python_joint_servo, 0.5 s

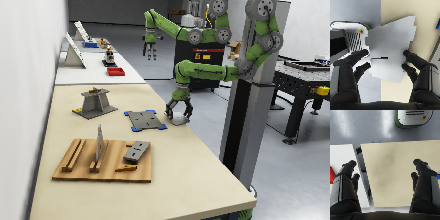R joints 28 -18 88 45 116 152 -2, 444 -391 236, 0 0 -100, 0 100 0, 126, tips 18 -74 147, 18 74 147, -18 74 147, -18 -74 147. L joints -15 -28 50 71 143 112 -21, 399 114 17, 2 0 -100, 100 3 2, 78, tips 19 49 147, 18 -45 147, -18 -44 147, -18 51 146. Torso joints 814. Base. Camera 892 1270 539, -31 -88 -37, -95 31 8
right.servo_j([0.489, -0.316, 1.529, 0.783, 2.030, 2.657, -0.029])
right.gripper.move(0.126)
right.move_thumb(0.018, -0.074, 0.147)
right.move_index(0.018, 0.074, 0.147)
right.move_middle(-0.018, 0.074, 0.147)
right.move_ring(-0.018, -0.074, 0.147)
left.servo_j([-0.254, -0.488, 0.873, 1.236, 2.503, 1.957, -0.360])
left.gripper.move(0.078)
left.move_thumb(0.019, 0.049, 0.147)
left.move_index(0.018, -0.045, 0.147)
left.move_middle(-0.018, -0.044, 0.147)
left.move_ring(-0.018, 0.051, 0.146)
torso.move(0.814)
base.move(0.000, 0.000, 0.000)

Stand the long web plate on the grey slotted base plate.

right.servo_j([0.487, -0.310, 1.526, 0.780, 2.029, 2.656, -0.028])
left.servo_j([-0.253, -0.477, 0.868, 1.220, 2.501, 1.964, -0.364])
left.gripper.move(0.106)
left.move_thumb(0.019, 0.063, 0.147)
left.move_index(0.018, -0.059, 0.147)
left.move_middle(-0.018, -0.059, 0.147)
left.move_ring(-0.018, 0.063, 0.146)
